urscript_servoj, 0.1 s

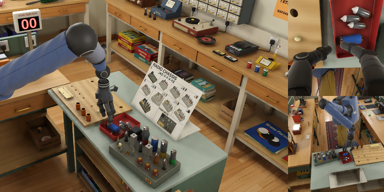R joints 10 126 -35 121 -57 17 -108, 411 -726 75, -6 -7 -100, -76 -64 9, 46, tips 0 -22 177, 15 21 178, -15 72 178. Torso joints 606. Base. Camera -1025 -982 1127, 85 3 -53, 8 -99 6
servoj([0.1659, 2.1951, -0.6025, 2.1061, -0.9985, 0.2979, -1.8893])
rq_move(177)
set_thumb([0.000, -0.022, 0.177])
set_index([0.015, 0.021, 0.178])
set_middle([-0.015, 0.072, 0.178])
set_torso([0.606])
set_base([0.000, 0.000, 0.0000])

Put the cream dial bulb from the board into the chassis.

servoj([0.1137, 2.1471, -0.4784, 2.0997, -1.0367, 0.3001, -1.6731])
rq_move(178)
set_thumb([0.000, -0.023, 0.177])
set_base([0.000, 0.000, 0.0003])
